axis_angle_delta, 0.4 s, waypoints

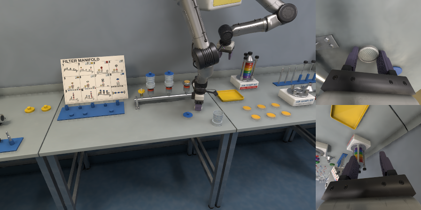R -10 -209 287, 9 -41 -91, 98 21 0, 53. L -13 48 15, 0 0 -100, -58 82 0, 49. Base. Camera -655 1032 732, 61 -59 -52, -70 -71 -1

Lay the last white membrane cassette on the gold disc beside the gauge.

left position: 0.0 0.0 1.6; rotation: 0.67 0.11 -0.73 0.2; gripper: 4.4
